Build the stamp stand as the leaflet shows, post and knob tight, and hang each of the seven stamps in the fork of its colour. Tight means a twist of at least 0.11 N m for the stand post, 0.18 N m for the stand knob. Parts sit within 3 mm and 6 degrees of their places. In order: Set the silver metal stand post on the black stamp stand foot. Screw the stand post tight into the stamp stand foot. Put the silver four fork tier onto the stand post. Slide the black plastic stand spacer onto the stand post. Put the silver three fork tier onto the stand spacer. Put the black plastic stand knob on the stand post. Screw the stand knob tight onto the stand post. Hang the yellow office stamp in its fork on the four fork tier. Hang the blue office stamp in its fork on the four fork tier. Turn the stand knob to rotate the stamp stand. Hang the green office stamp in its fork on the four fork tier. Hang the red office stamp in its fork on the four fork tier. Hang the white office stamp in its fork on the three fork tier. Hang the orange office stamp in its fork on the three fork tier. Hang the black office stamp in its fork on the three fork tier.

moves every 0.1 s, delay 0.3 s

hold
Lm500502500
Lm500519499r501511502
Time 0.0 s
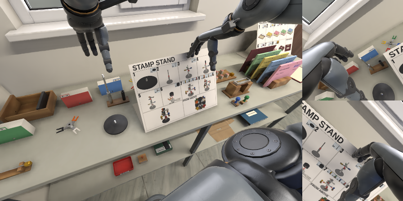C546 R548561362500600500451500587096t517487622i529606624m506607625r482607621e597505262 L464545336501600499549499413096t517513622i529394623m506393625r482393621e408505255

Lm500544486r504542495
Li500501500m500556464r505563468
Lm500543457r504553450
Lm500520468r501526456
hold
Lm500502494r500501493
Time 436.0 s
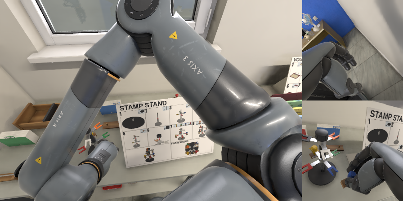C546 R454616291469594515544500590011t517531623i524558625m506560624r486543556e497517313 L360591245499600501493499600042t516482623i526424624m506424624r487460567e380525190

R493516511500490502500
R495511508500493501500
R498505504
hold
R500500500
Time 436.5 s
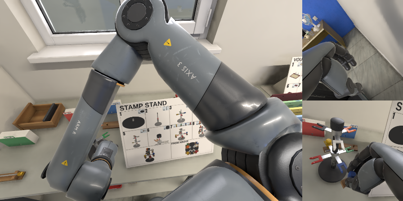C546 R450627295463593508522500598011t517531623i524558625m506560624r486543556e496520314 L360591245499600501493499600042t516482623i526424624m506424624r487460567e380525190

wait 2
R500499501
R499499501
R497500502
R497500503500501500500
R497500504
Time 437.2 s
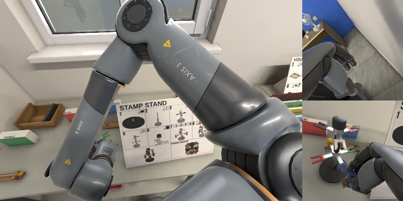C546 R450627296463593508520500598011t517531623i524558625m506560624r486543556e497521314 L360591245499600501493499600042t516482623i526424624m506424624r487460567e380525190

R497500505500501500500
R497500505
R496499504t500509498m500495498
R496499504
R497500504
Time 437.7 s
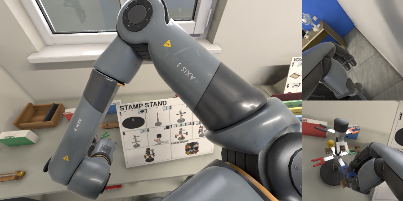C546 R448627298463593508521500598011t517531623i524558625m506560624r486543556e497521315 L360591245499600501493499600042t516482623i526424624m506424624r487460567e380525190

R498500503
R498500502
R499500502
hold
Rt502508498i500496499m500496498
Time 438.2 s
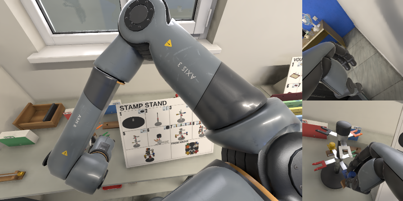C546 R446627300463593508522500598012t516531623i524557625m506560624r486543556e497521315 L360591245499600501493499600042t516482623i526424624m506424624r487460567e380525190

R500500500t502507498i500497499
Rr500500501
Ri500496499
hold
R499500501500501500500
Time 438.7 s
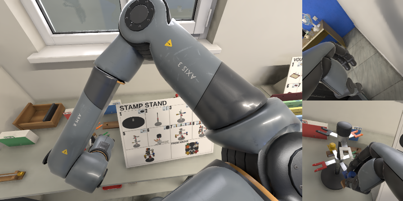C546 R446627301463593508522500598012t516531623i524558625m506560624r486543556e498521315 L360591245499600501493499600042t516482623i526424624m506424624r487460567e380525190

R498500502
R498500502500502501500
R498500502
R497500502500501500500
R497501503
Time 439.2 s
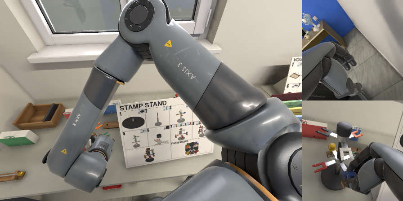C546 R445627301463593509522500597012t517530623i524558625m506560624r486543557e497521315 L360591245499600501493499600042t516482623i526424624m506424624r487460567e380525190

R498502502
R499501501
R499501501
Rt500507499m500497499
Rt500508498
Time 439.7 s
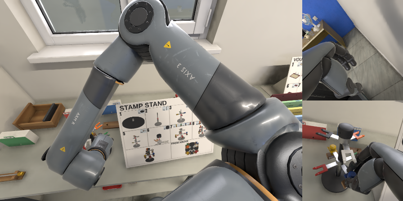C546 R444628303463593509524500597012t517530623i524558625m506560624r486543557e497522315 L360591245499600501493499600042t516482623i526424624m506424624r487460567e380525190

Rt500509498
Rt501510498i500495499m500496499
Rt501507498i500497499m500497499
Rt500501500i500499500m500499500
Rt500499500i500501500m500501500
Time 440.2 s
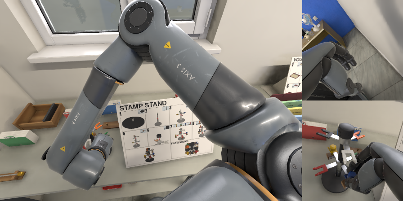C546 R444628303463593509524500597012t516530623i524557625m506560624r486543557e497522316 L360591245499600501493499600042t516482623i526424624m506424624r487460567e380525190

Rt500498500i500502500m500502500
Rt500498500i500502500m500502500
Rt500497500i500503500m500503500
Rt500495500i501508500m500507501r500499502
Rt500497500i501509500m500508501r500499505
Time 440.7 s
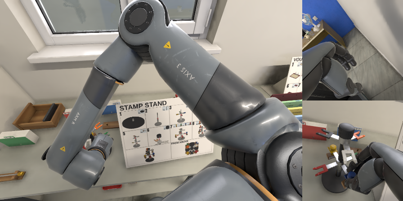C546 R444628303463592509524500597015t516529624i525559625m506561624r486543557e497522315 L360591245499600501493499600042t516482623i526424624m506424624r487460567e380525190

Rt501499500m500504501r500498506
Rt501501500i500503499r500499506
Rm500499500r500499505
hold
hold
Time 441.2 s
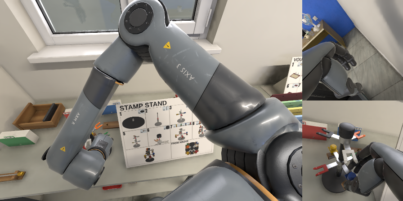C546 R444628303463592509524500597028t516524624i525568625m506569625r487541561e497522315 L360591245499600501493499600042t516482623i526424624m506424624r487460567e380525190

hold
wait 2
R500498500
R501496499
R501493499
R502492499
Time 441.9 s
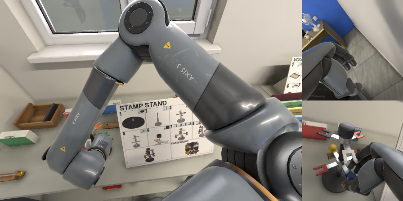C546 R444628303463592509524500597027t517525624i525568624m506568625r487540566e497522315 L360591245499600501493499600042t516482623i526424624m506424624r487460567e380525190

R504491497
R506491495
R507491494
R508491494
R508491495
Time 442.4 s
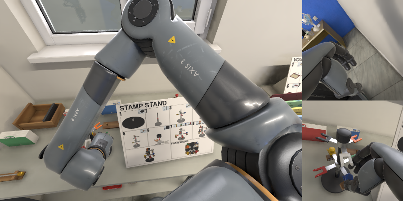C546 R445624302463592509524500597027t517525624i525568624m506568625r487540566e499519315 L360591245499600501493499600042t516482623i526424624m506424624r487460567e380525190

R509493495
R508494495
R506494495
R505496496
R504498498
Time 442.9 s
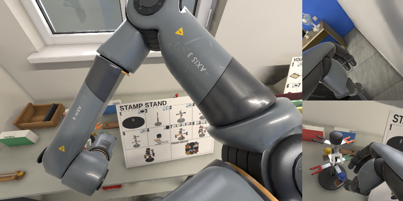C546 R450620299463592509524500597027t517525624i525568624m506568625r487540566e501516315 L360591245499600501493499600042t516482623i526424624m506424624r487460567e380525190

hold
hold
R500500500
hold
R500499499500501500500t500497500i500503500m500503500
R501496498500502499500t500492500i501508500m500509500
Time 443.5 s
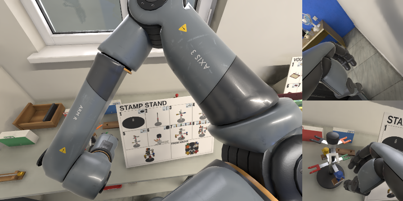C546 R451618297463592509524500597027t517525624i525568624m506568625r487540566e502514315 L360591245499600501493499600042t516482623i526424624m506424624r487460567e380525190

R501492497499503498500t500491500i501508500
R501487496499505497500t500494500
R501483495499507496500e502491495
R501480496498509494500
R500479497497510493500
R499480499497511494500
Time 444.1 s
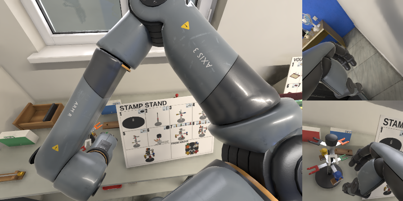C546 R452614296466594510529500596043t517517624i526576624m506577625r487540566e503513314 L360591245499600501493499600042t516482623i526424624m506424624r487460567e380525190

R497481501497511495500
R495482504497512495500
R492483506497512495500
R489485508497511496500
R487487509497511496500
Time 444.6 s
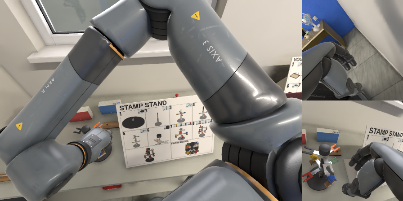C546 R452603295479597511547500588044t517517624i526577624m506577625r487540566e505509313 L360590245499600501493499600042t516482623i526424624m506424624r487460567e380525190

R487490511497512496500
R487492512497512496500
R487496513497512496500
R487500514497512496500
R487502516497512497500
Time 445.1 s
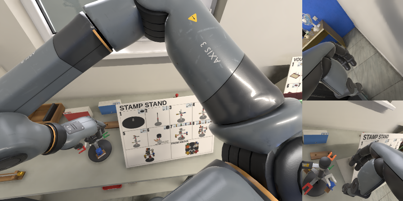C546 R446595300489599509566500575044t517517624i526577624m506577625r487540566e503511313 L360590245499600501493499600042t516482623i526424624m506424624r487460567e380525190

R487503518496511498500
R488504517497510498500
R489504515498509498500
R492504511498506499500e492506497
R494504508499504500500
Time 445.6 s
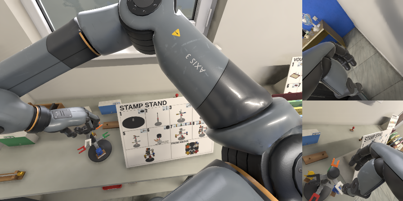C546 R440595308498600503581500558044t517517624i526577624m506577625r487540566e498517313 L360591245499600501493499600042t516482623i526424624m506424624r487460567e380525190

R497502504
hold
R500499501500500500500
R500500500
hold
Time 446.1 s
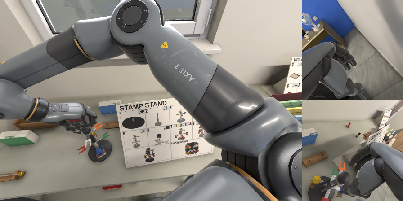C546 R436597313500600500587499549044t517517624i526577624m506577625r487540566e494521312 L360591245499600501493499600042t516482623i526424624m506424624r487460567e380525190

hold
hold
R501501500t500501500i500499500m500499500
R501504500
R500506501
R500508501
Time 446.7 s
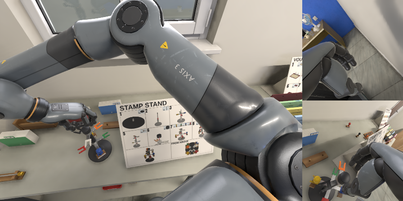C546 R435597313500600500587499549044t517517624i526577624m506577625r487540566e494521312 L360591245499600501493499600042t516482623i526424624m506424624r487460567e380525190

R501511500
R501512500
R500511501
R500510501500499501500
R501507500
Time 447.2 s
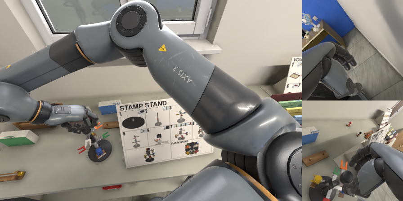C546 R436601314500600500587499549042t517517624i526576624m506576625r487540566e493523313 L360591245499600501493499600042t516482623i526424624m506424624r487460567e380525190

R501504500
Re499499498
hold
hold
hold
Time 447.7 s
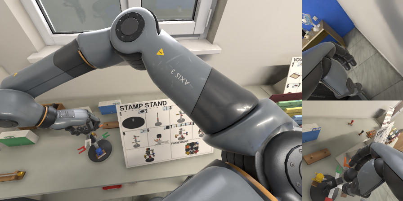C546 R436606314500600500587500550042t517517624i526576624m506576625r487540566e493525313 L360591245499600501493499600042t516482623i526424624m506424624r487460567e380525190

Rt500503500i500498500m500497500
Rt500505500i500496500m500495500
Rt500505500i500496500m500495500
R500500500t500505500i500496500m500495500
Rt500504500i500496500m500495500
Rt500504500i500496500m500495500
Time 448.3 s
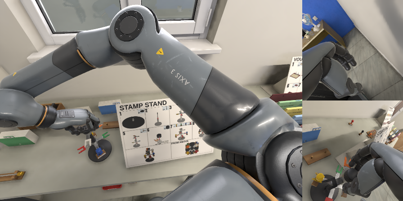C546 R436606314500600500587500550038t517520624i526574624m506574625r487540566e493525313 L360590245499600501493499600042t516482623i526424624m506424624r487460567e380525190

Rt500504500i500496500m500495500
Rt500505500i500496500m500495500
Rt500499500i500496500m500495500
Ri500496500m500500499
Rt500509498i500498499m500496498
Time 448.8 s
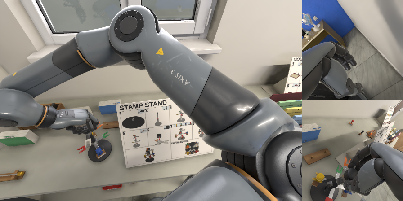C546 R436606314500600500587500550026t517525624i525568624m506566625r487540566e493525313 L360590245499600501493499600042t516482623i526424624m506424624r487460567e380525190

Rt502523494i499493498m500491496r500500498
Rt503532488i499488496m500486494r500500497
Rt503525492i499490497m500489496
Rt503526491i499488496m500487495r500500497
Rt504528490i499486496m500485494r500500497
Rt504529489
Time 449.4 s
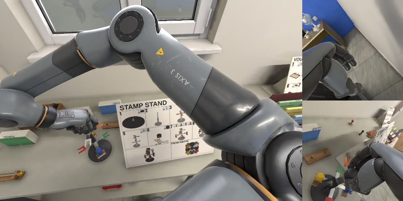C546 R436606314500600500587500550020t516528623i525566624m506564624r487540564e493525313 L360590245499600501493499600042t516482623i526424624m506424624r487460567e380525190

Rt505530489r500500497
Rt505532487i499485495m500485493
Rt505533487m500484493r500501497
hold
Rr500501498
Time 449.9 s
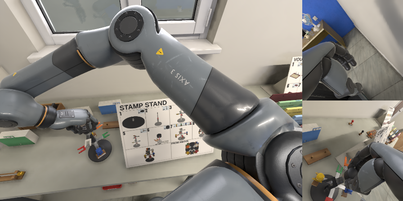C546 R436606314500600500587500550020t516528624i525565624m506564624r487540560e493525313 L360590245499600501493499600042t516482623i526424624m506424624r487460567e380525190

hold
hold
Rr500501499
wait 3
R500499500
R500497500
R501496500
R501494501t506533487
R500493500
R500492500
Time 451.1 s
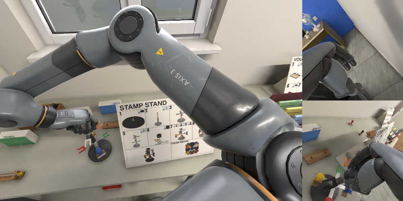C546 R436606314500600500587500550020t516528624i525565624m506564625r486542556e493525312 L360590245499600501493499600042t516482623i526424624m506424624r487460567e380525189

hold
R501494499
hold
hold
hold
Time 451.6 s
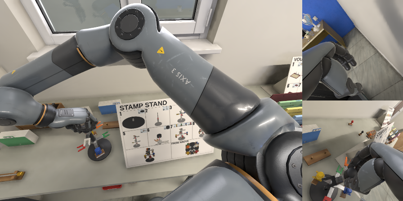C546 R436605314500600500587500550020t518529624i525566625m506564625r486542556e493524312 L360590245499600501493499600042t516482623i526424624m506424624r487460567e381525189

Ri499483494
hold
hold
hold
hold
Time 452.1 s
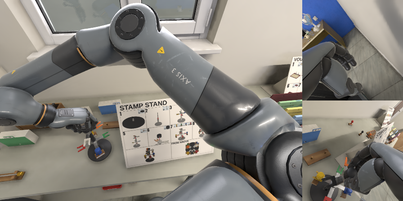C546 R436604314500600500587500550020t518529624i525566625m506564625r486542556e493524312 L360590245499600501493499600042t516482623i526424624m506424624r487460567e381525189

R501495499500502500500
R501494499500504500500
R501494499500506500500
R501494499500507500500
R500494499500509500500
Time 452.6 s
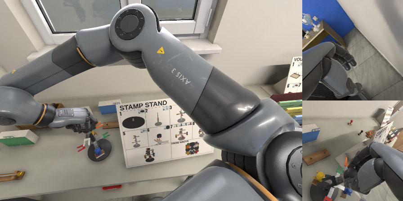C546 R436604314500600500588500548020t518529624i525566625m506564625r486542556e493524312 L360590245499600501493499600042t516482623i526424624m506424624r487460567e381525189

R500491499500512500500
R501492499500514500500
R501494499500515500500
R501496499500515500500
R501496499500515500500
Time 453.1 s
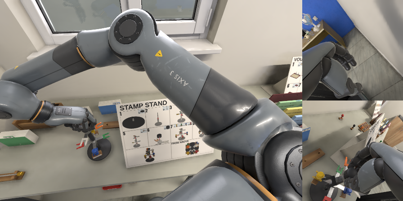C546 R436603314500600500595500531020t518529624i525566625m506564625r486542556e492526312 L361590245499600501493499600042t516482623i526424624m506424624r487460567e381525189

R501496499500515500500
R501496500500515500500t503532487
R501496499500515500500
R501495499500516500500
R501495499500516500500
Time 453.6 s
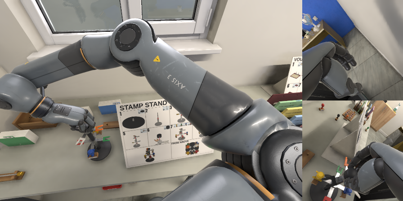C546 R436603314500600500600500503020t518529624i525566625m506564625r486542556e492530313 L361590245499600501493499600042t516482623i526424624m506424624r487460567e381525189

R501495499500515500500
R501495499500515501500
R501496499500515501500
R501496499500515500500
R501495499500515500500
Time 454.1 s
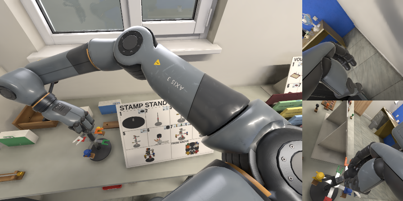C546 R436603314500600500596500473020t517529624i525566625m506564625r486542556e493533315 L361590245499600501493499600042t516482623i526424624m506424624r487460567e381525189

R501495499500516500500
R501496499500516500500e505501505
R501496499500515500500
R501495500500515500500
R501495499500515500500
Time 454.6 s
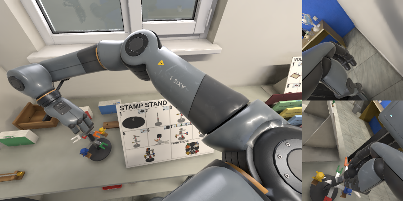C546 R436603313500600500584500446020t517529624i525566625m506564625r486542556e495536318 L360590245499600501493499600042t516482623i526424624m506424624r487460567e381525189

R501496499500515500500
R501495499500515501500
R501495499500515501500
R501495499499514500500
R501495499499513500500
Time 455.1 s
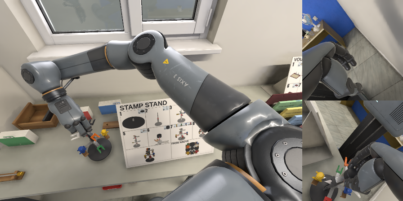C546 R436603313500600500565500424020t517529624i525566625m506564625r486542556e499537321 L361590245499600501493499600042t516482623i526424624m506424624r487460567e381525189

R500495499500511500500
R501495499500508500500
R501495499500506501500e504496503
R501495499500504501500
R501496499500502500500
